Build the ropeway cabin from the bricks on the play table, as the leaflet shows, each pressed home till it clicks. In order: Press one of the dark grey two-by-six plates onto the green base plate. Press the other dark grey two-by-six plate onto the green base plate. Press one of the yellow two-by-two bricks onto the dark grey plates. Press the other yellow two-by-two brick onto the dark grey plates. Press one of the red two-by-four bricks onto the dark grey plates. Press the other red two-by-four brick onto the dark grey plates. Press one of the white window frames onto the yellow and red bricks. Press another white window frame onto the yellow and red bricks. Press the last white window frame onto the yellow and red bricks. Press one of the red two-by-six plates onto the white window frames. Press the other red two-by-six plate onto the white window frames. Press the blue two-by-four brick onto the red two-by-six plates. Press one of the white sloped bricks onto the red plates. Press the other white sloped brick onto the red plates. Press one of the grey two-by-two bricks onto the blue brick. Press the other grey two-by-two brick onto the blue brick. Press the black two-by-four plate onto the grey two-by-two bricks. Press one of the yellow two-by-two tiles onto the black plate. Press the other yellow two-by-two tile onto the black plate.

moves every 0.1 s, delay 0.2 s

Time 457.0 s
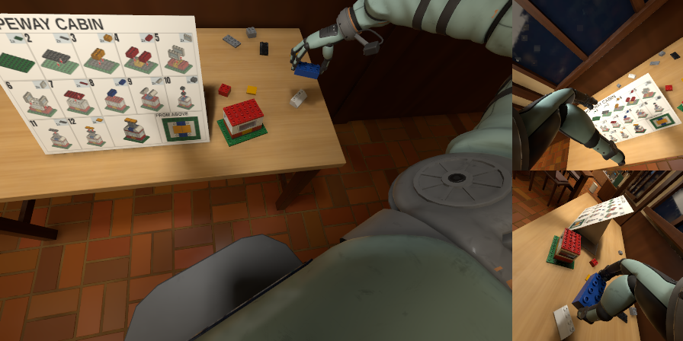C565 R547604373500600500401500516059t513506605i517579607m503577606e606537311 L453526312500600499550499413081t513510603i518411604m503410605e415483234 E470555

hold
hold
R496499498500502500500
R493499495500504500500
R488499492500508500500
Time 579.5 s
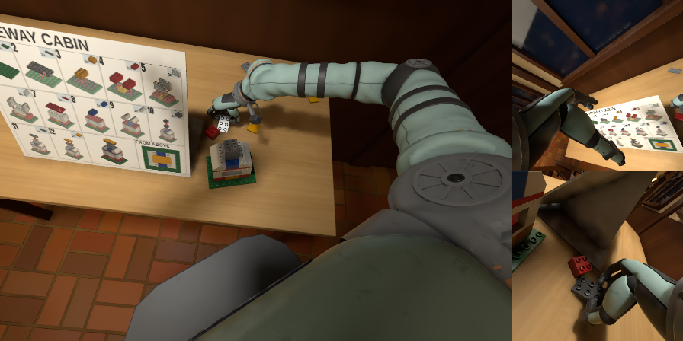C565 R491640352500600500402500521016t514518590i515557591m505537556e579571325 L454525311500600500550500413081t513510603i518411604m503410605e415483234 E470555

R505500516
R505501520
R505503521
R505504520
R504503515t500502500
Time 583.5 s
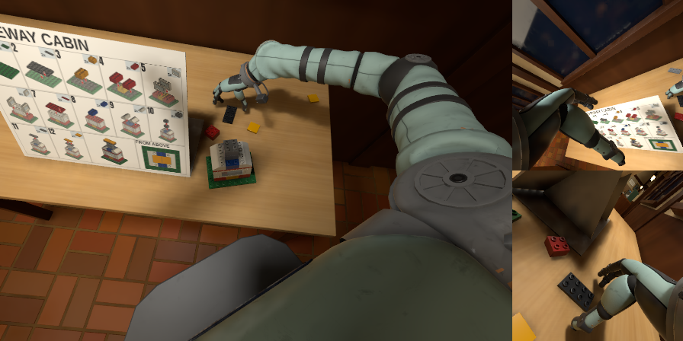C565 R495637365500600499402500521077t514492603i516587604m503575605e577570326 L454525311500600500550500413081t513510603i518411604m503410605e415483234 E470555

hold
R499497498500498500500t500503501i500493501m500496500
R499495498500496500500t500509501i500487501m500490500
R498494498501493500500t500511501i500486501m500488500
R497492497501490500500t500512500i500488500m500488500
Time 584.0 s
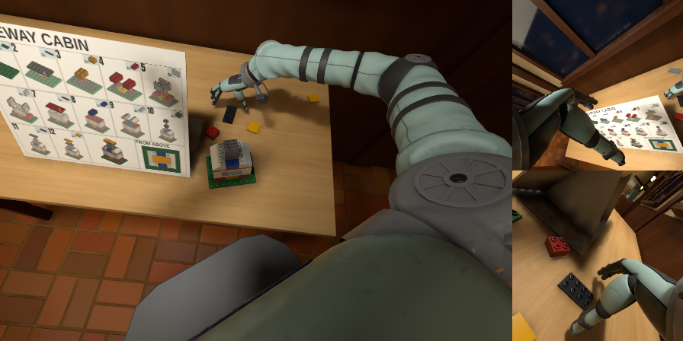C565 R495637365500600499402500519081t513490603i518588605m504588605e577570326 L454525311500600500550500413081t513510603i518411604m503410605e415483234 E470555

R497490496500486500500t500511500i500495500m500490500
R497489495500484500500t500504500i500496500m500495500
R496489494500484500500i500499500m499500500
R496489494500483500500t500505500i500496500m500499500
R496490491500483500500t500502500i500499500
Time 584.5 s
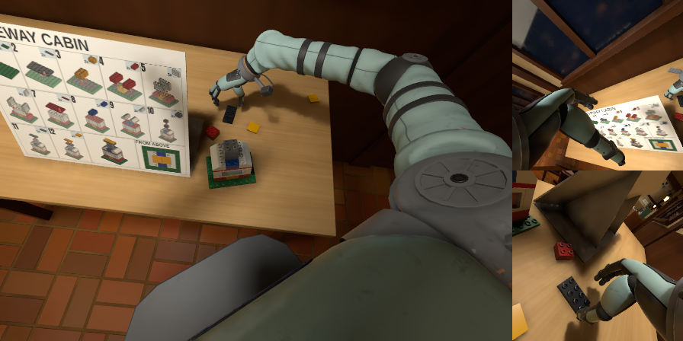C565 R493633364500600500400500498054t513506605i518572605m504572605e575570327 L454525311500600500550500413081t513510603i518411604m503410605e415483234 E470555

R494492488500484500500i500499500
R493494485500484499500i500501500
R493495483500483499500m500499500
R492496481500483500500
R491496480500484500500
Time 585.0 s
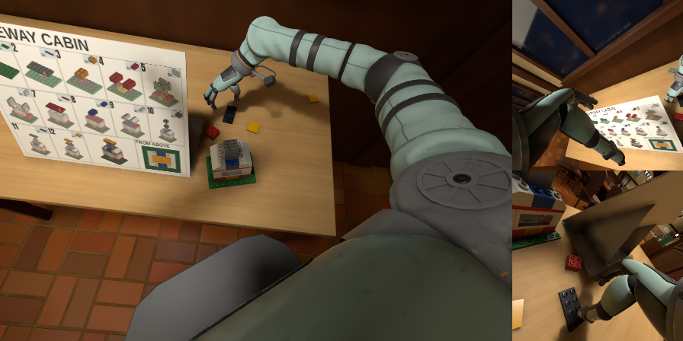C565 R491630359500600500406500467050t513508605i518570605m504571605e571571328 L454525311500600500550500413081t513510603i518411604m503410605e415483234 E470555

R491497480500484500500
R491498480500483500500t500501500
R492499480500483500500
R493501482500484500500
R493503485500486500500
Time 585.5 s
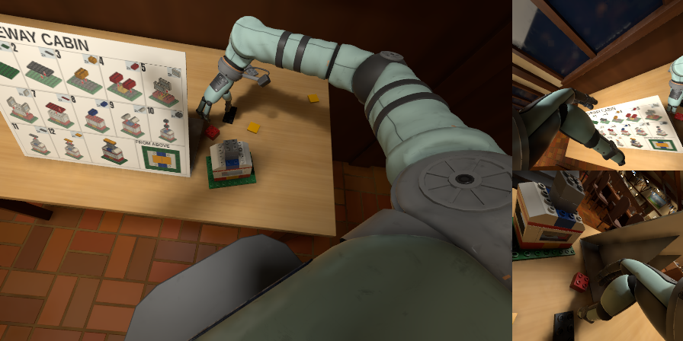C565 R486629348500600500421500438050t513508605i518570605m504571605e565572329 L454525311500600500550500413081t513510603i518411604m503410605e415483234 E470555

R494504489500488499500
R496503493500492499500
R498501495500495500500
R499500496
hold
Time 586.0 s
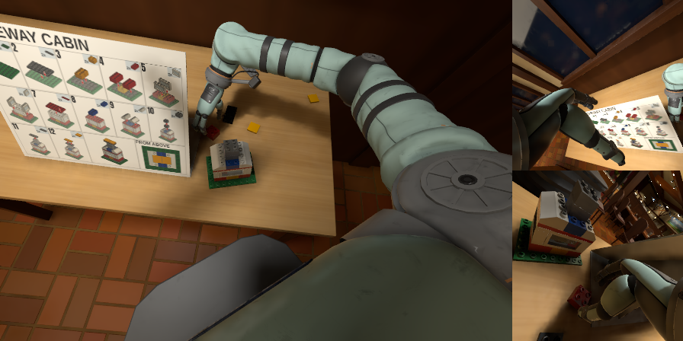C565 R483631342500600500439500421050t513508605i518570605m504571605e559574329 L454525311500600500550500413081t513510603i518411604m503410605e415483234 E470555

R500499499500500500500
hold
R500499499
R501504499e497500500
R502510500
R502512500
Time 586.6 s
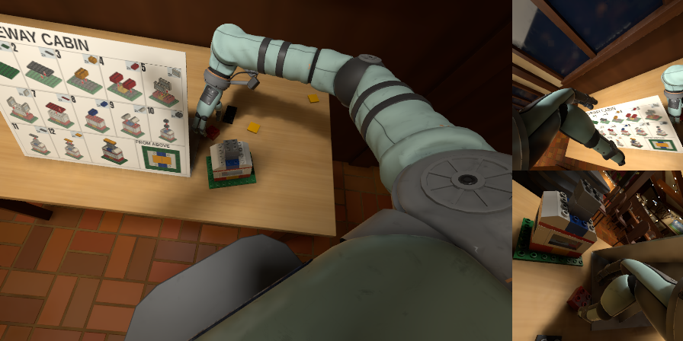C565 R482632341500600500441500420050t513508605i518570605m504571605e558574329 L454525311500600500550500413081t513510603i518411604m503410605e415483234 E470555

R502513499
R501510499
R500506499
R500502499
hold
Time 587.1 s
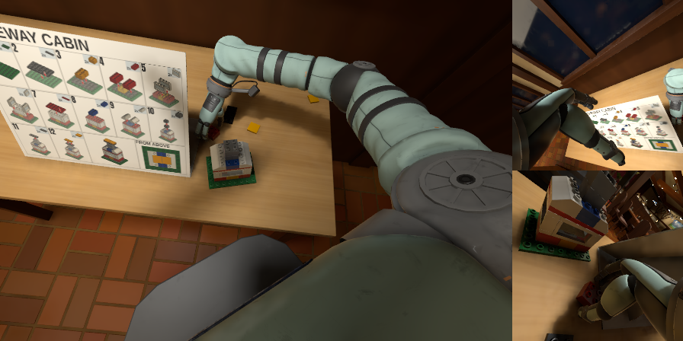C565 R483639341500600500441500420050t513508605i518570605m504571605e557577328 L454525311500600500550500413081t513510603i518411604m503410605e415483234 E470555

hold
Rt500502500i500497500m500497500
Rt500504500i500495500m500495500
Rt500504500m500495500
Rt500504500i500495500m500495500
Rt500504500i500495500m500495500
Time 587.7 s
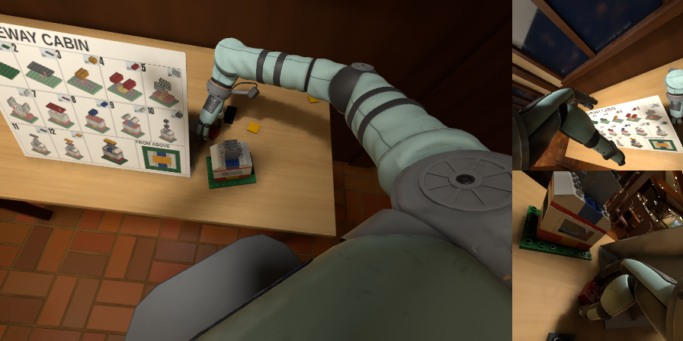C565 R483640341500600500441500420045t513510605i518567605m504567605e557578328 L454525311500600500550500413081t513510603i518411604m503410605e415483234 E470555

Rt500504500i500495500m500495500
Rt500504500i500494500m500495500
Rt500505500i500494500m500495500
Rt499505500i500494500m500495500
Rt499500500i500496500m500494500
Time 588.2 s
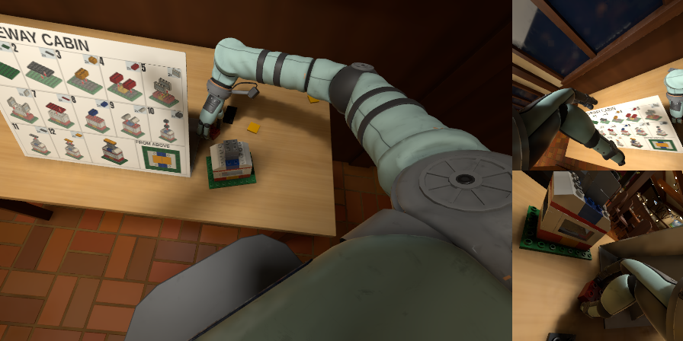C565 R483640341500600500441500420032t513516605i518559606m504560605e557578328 L454525311500600500550500413081t513510603i518411604m503410605e415483234 E470555

Rt500503499m500499499
Rt501509498i500495498m500498498
Rt501516497i500493498m500498499
Rt501516497i500492498m500496499
Ri499491498
Ri499490497m500494498
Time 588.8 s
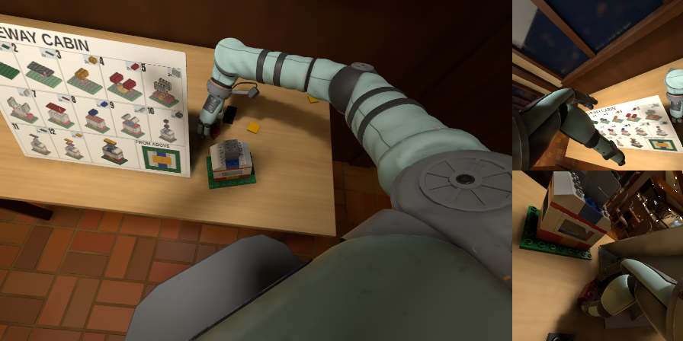C565 R483640341500600500441500420028t513517604i518557605m504558605e557578328 L454525311500600500550500413081t513510603i518411604m503410605e415483234 E470555

hold
hold
R500496500
R500494501
R501494504500499500500
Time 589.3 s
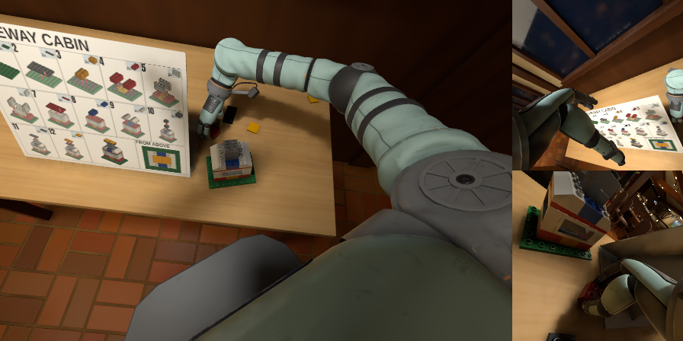C565 R483640341500600500441500420027t513518605i517557605m504557605e557578328 L454525311500600500550500413081t513510603i518411604m503410605e415483234 E470555

R501495508500498500500
R502497509500497500500
R502498509500497500500
R502499509501498500500
R502500508501498500500
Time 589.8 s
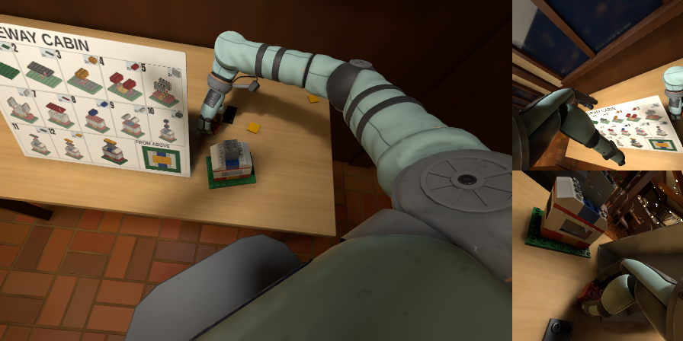C565 R484638345500600500443500418027t513518605i517557605m504557605e555577328 L454525311500600500550500413081t513510603i518411604m503410605e415483234 E470555

R501501505
R501501502
R500500500
R500500499
hold
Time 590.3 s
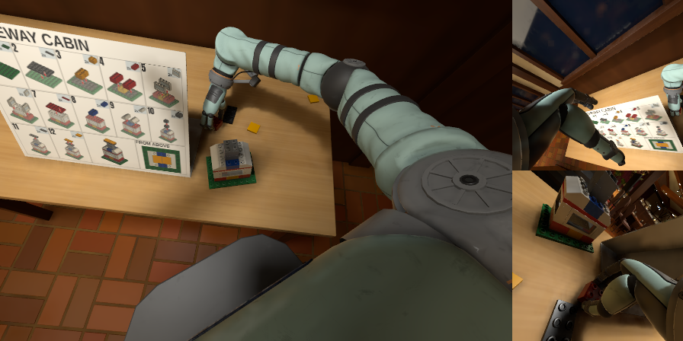C565 R484639349500600500445500416027t513518605i517557605m504557605e552577328 L454525311500600500550500413081t513510603i518411604m503410605e415483234 E470555

hold
hold
Rt501507499i500495499m500498500
Rt501500500i500499500m500499500
Rt500499500i500501500m500501500
Rt500499500i500502500m500502500
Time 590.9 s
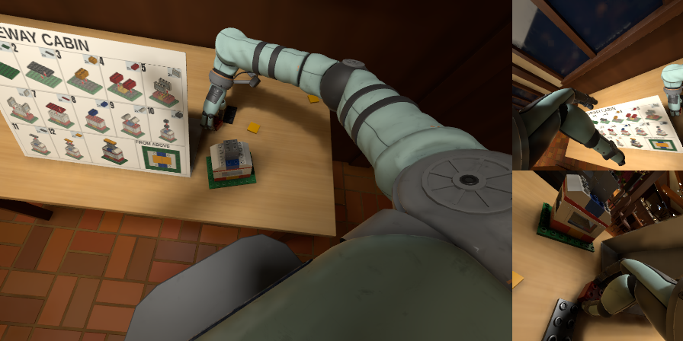C565 R484640349500600500445500416028t513517605i517557605m504558605e551577328 L454525311500600500550500413081t513510603i518411604m503410605e415483234 E470555

Rt500499500i500503500m500503500
Rt500498500i500503500m500503500
Rt500493500i500509500m500508500
Rt500495500
Rt500497500
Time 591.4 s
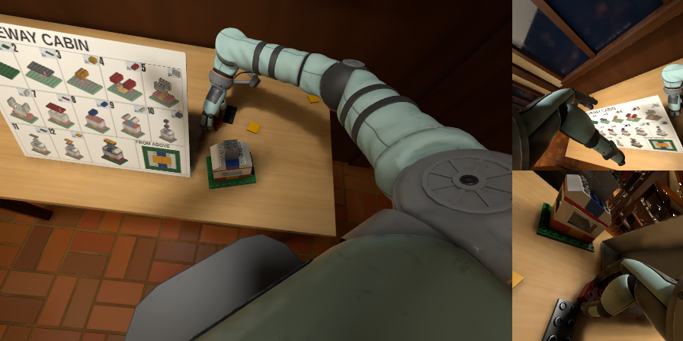C565 R484640349500600500445500416034t513514605i517560606m503561606e552577328 L454525311500600500550500413081t513510603i518411604m503410605e415483234 E470555

hold
hold
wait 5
R500494499
R500490499500501500500
R501487500500504500500
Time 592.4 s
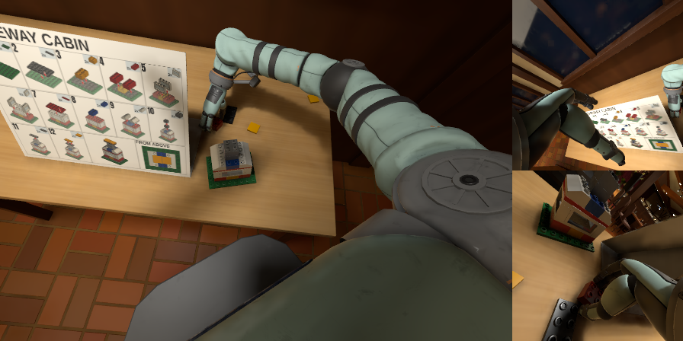C565 R484639349500600500445500416045t513510605i518568606m503567606e552577328 L454525311500600500550500413081t513510603i518411604m503410605e415483234 E470555

R502486501500507500500
R504488502500510500500
R504491503500513500500
R505493504500515500500
R505496504499517500500
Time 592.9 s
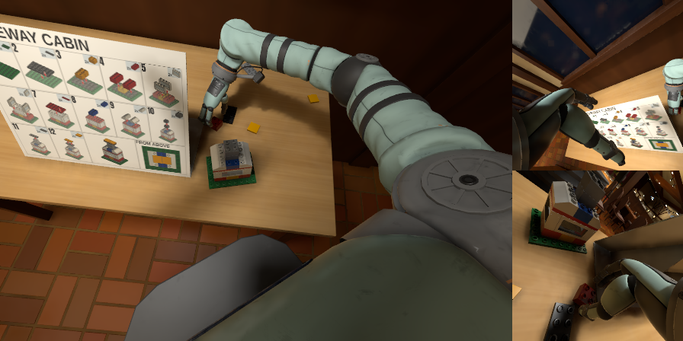C565 R485634350500600501435500424045t513510605i518568606m503567606e556574329 L454525311500600500550500413081t513510603i518411604m503410605e415483234 E470555

R504497504499517500500
R505497504500516500500
R505497504501517500500e515495499
R505498504500517500500
R506498504500516501500
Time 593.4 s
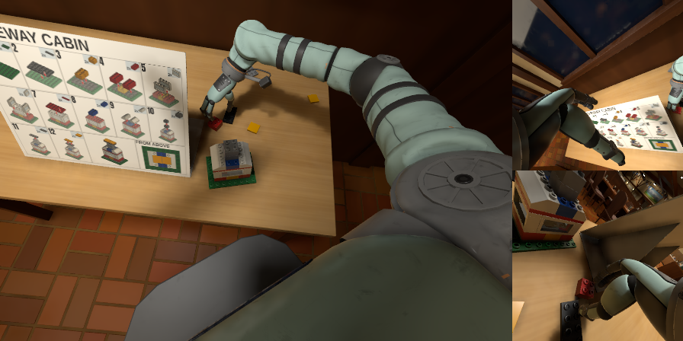C565 R488632353500600500414500448045t513510605i518568606m503568606e565573328 L454525311500600500550500413081t513510603i518411604m503410605e415483234 E470555

R505498504500517501500
R505499504500517500500
R505500504500516500500
R505500504500516500500
R505501504500517500500
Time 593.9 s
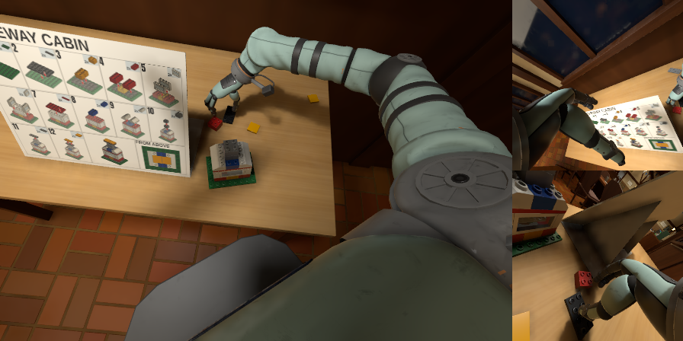C565 R491632357500600500402500478045t513510605i518568606m503567606e573571327 L454525311500600500550500413081t513510603i518411604m503410605e415483234 E470555

R505502504500517500500
R505502504501516500500
R504500504501514500500
R503499502500512500500
R502499501500509500500
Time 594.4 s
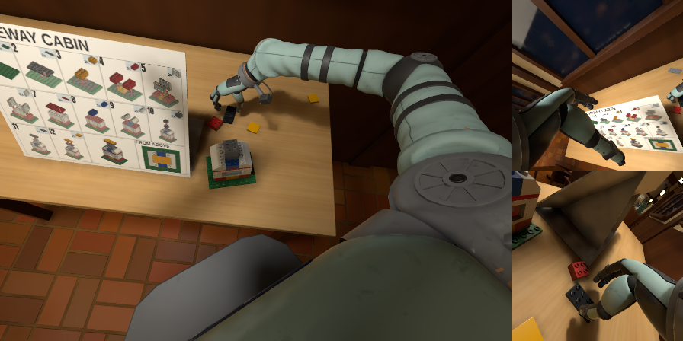C565 R494634360500600500400500510045t513510605i518568606m503567606e579569326 L454525311500600500550500413081t513510603i518411604m503410605e415483234 E470555

R500499500500505500500
hold
R500498499
hold
hold
hold
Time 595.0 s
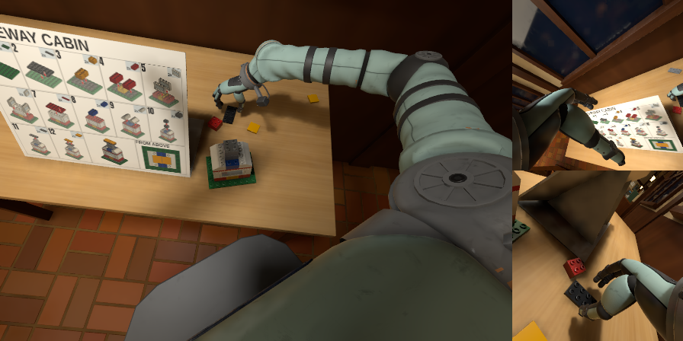C565 R495634361500600500402500521045t513510605i518568606m503567606e580568326 L454525311500600500550500413081t513510603i518411604m503410605e415483234 E470555

Rt500498500i500503500m500496498
Rt499492501i498510501m500482489
Rt500484500i497516500m501472474
Rt500482498i496516498m502474466
Ri497511497m502486471
Rt500493498i498506498
Rm500498493
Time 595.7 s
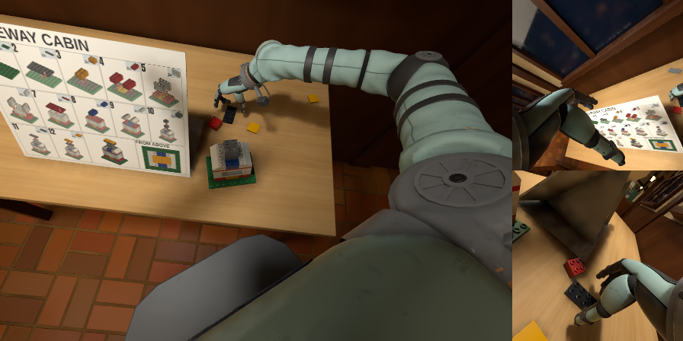C565 R495634361500600500402500521053t513497605i515583606m504541582e580568326 L454525311500600500550500413081t513510603i518411604m503410605e415483234 E470555

Rm500500495
hold
Rt500507501i500497501
R500501499t500510498i500492501
R500503499t500514493i500489497
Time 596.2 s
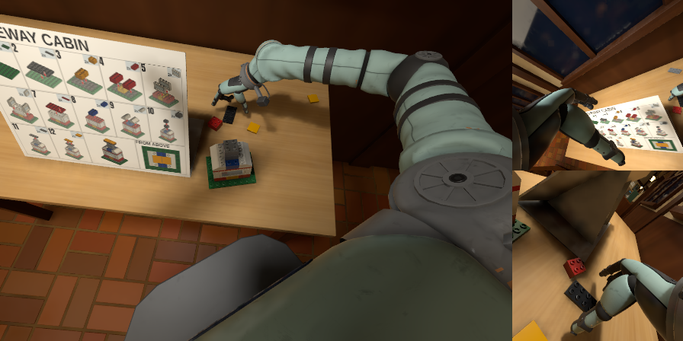C565 R495634361500600500402500521060t513490603i513589604m505536563e580568326 L454525311500600500550500413081t513510603i518411604m503410605e415483234 E470555

R499505499t500513487i500487491
R499506500t500510489i500488487
R500507499t500504493i500490489
R500507499t501504497i500497494
R500506499t501501500i500502500e496502501
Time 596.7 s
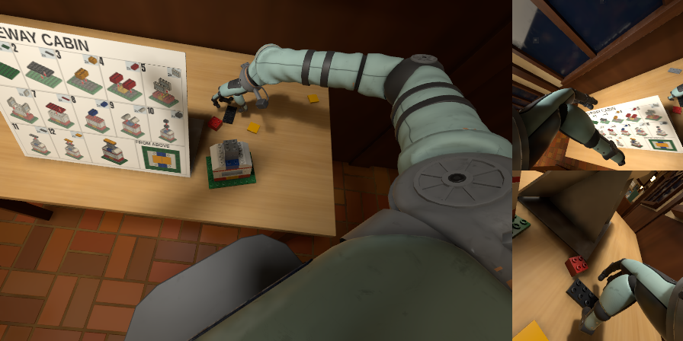C565 R495637361500600500402500521034t512508594i513572597m505537562e579570326 L454525311500600500550500413081t513510603i518411604m503410605e415483234 E470555

R500504499t500503499i500499500m500500499
Rt500499499i500498500m499500500
Rt500500499i500497499m499500500
Rt500501500m500500501
hold
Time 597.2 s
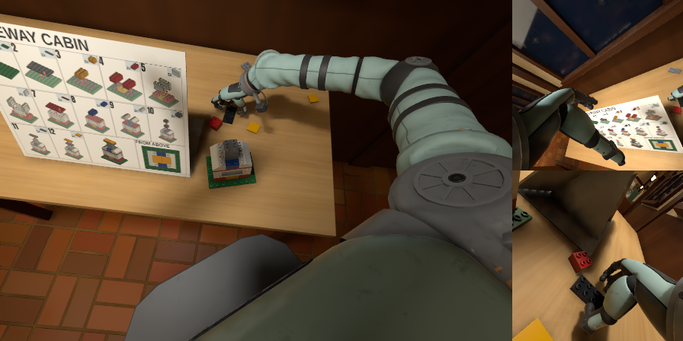C565 R495641361500600500402500521028t513511591i513568592m505537562e579571326 L454525311500600500550500413081t513510603i518411604m503410605e415483234 E470555

R499499498t500501500
R499503498
R500506499
R500506499
R499504499
R499502499
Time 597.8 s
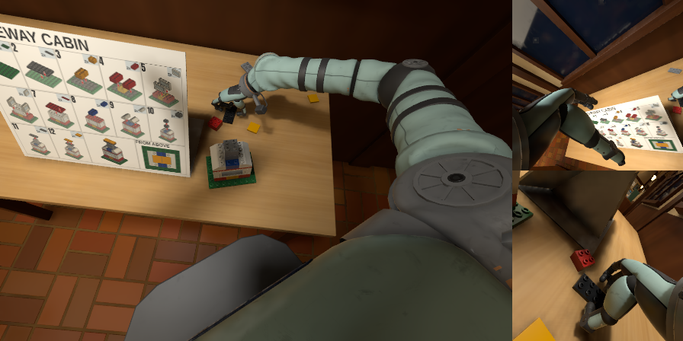C565 R495643361500600500402500521027t513512591i513566591m505537563e578572325 L454525311500600500550500413081t513510603i518411604m503410605e415483234 E470555

hold
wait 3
R500499499
R500500499
R500500498
R500498499
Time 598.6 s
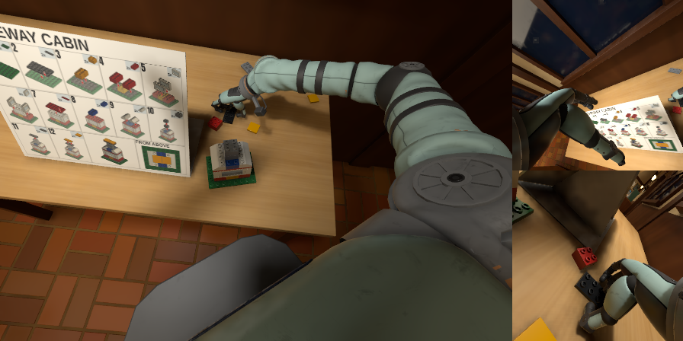C565 R495644361500600500402500521027t513512591i513566591m505537563e577573325 L454525311500600500550500413081t513510603i518411604m503410605e415483234 E470555

R500498499
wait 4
Rt500504500i500497500
Rt501505500i501495500
R500499498
Ri501495500
R500499499i500495501
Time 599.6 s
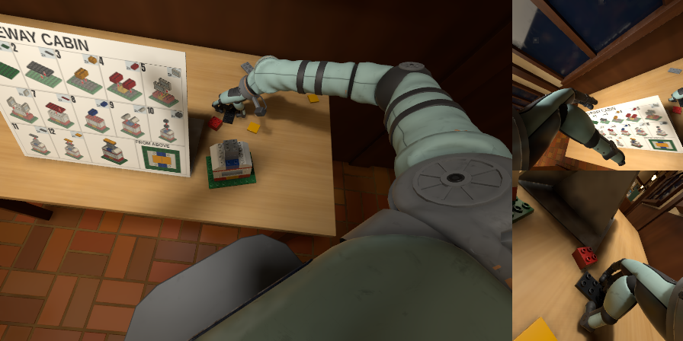C565 R495645361500600500402500521024t513514591i513564591m505537563e577573325 L454525311500600500550500413081t513510603i518411604m503410605e415483234 E470555

Rt500501500
R500500499t499496500i500495500
Rt499500499i500499499m500500499
Rt500502499i500498499m500500497
R501499499
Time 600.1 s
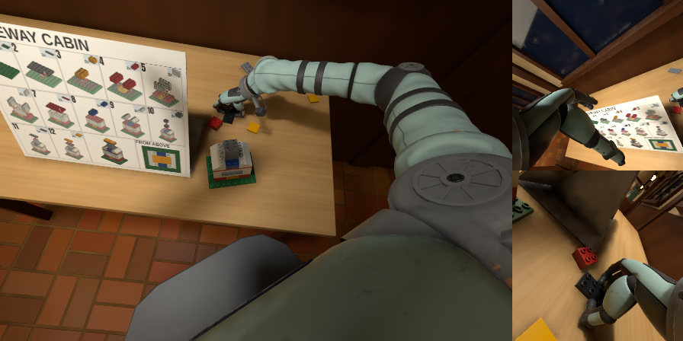C565 R495645361500600500402500521019t514516591i514558592m505537563e577573325 L454525311500600500550500413081t513510603i518411604m503410605e415483234 E470555

Rt501504500i500498500m500500497
Ri500497500m500500497
hold
Rm500500497
hold
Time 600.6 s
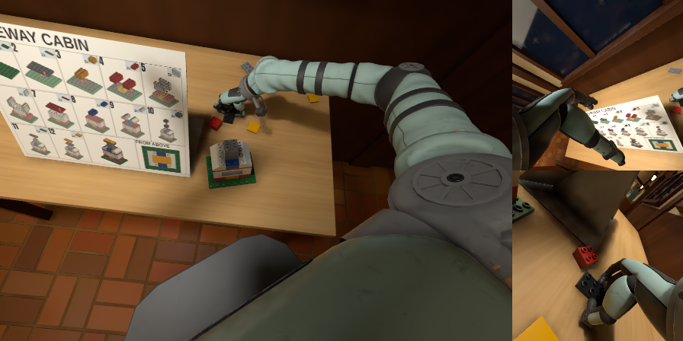C565 R495645361500600500402500521017t514518590i514558591m505537559e577573325 L454525311500600500550500413081t513510603i518411604m503410605e415483234 E470555

hold
R499493499
R499488498
R498481498
R496477497
R492479491
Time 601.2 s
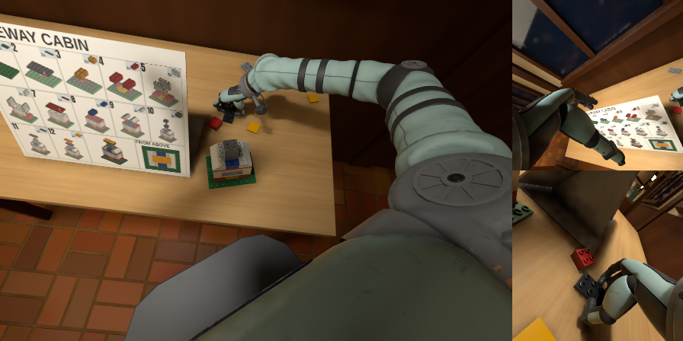C565 R495642361500600500402500521017t514518591i514558592m505537556e578572325 L454525311500600500550500413081t513510603i518411604m503410605e415483234 E470555

R486484484500498500500
R482493480500497500500
R479500479500497500500
R483505483
R490507489500499500500
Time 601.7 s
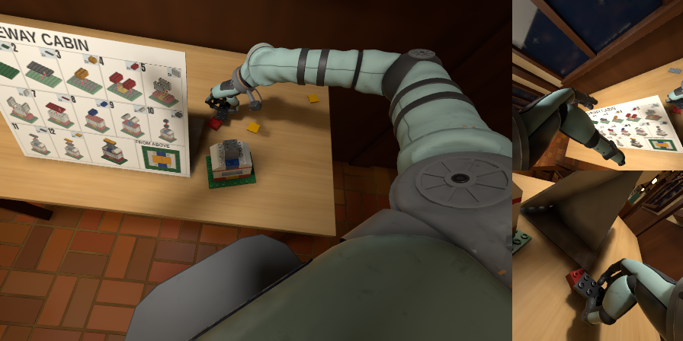C565 R489634355500600500402500518017t514518591i514558592m505537556e577568327 L454525311500600500550500413081t513510603i518411604m503410605e415483234 E470555

R495507493
R499504497
R500501498
hold
hold
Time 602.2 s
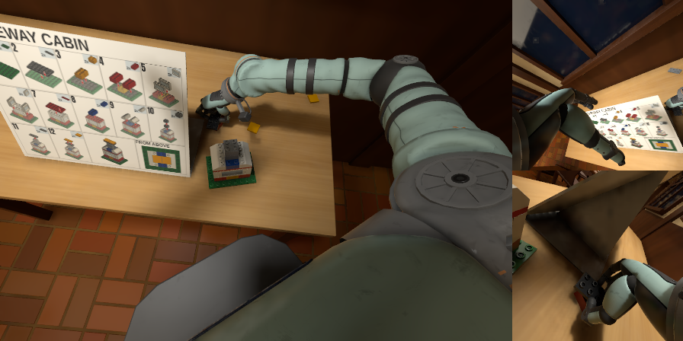C565 R484638350500600500401500516016t514518591i514558592m505537556e574572327 L454525311500600500550500413081t513510603i518411604m503410605e415483234 E470555

R500500499
R500501499
R500498499
hold
hold
